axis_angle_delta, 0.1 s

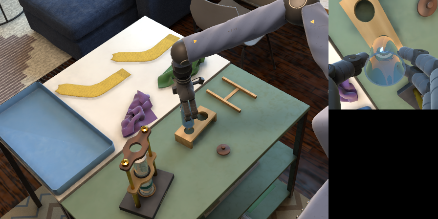R 845 -50 182, 0 0 -100, -95 30 0, 48, tips 0 -35 176, 15 35 178, -15 36 178. Camera -234 614 1576, 60 -31 -73, -56 -82 -11

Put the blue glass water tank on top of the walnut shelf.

position: 0.0 0.0 1.7; rotation: -0.66 0.74 0.14 0.1; gripper: 3.3; thumb: 0.0 1.5 -0.4; index: 0.0 -1.3 -0.3; middle: 0.0 -1.4 -0.3
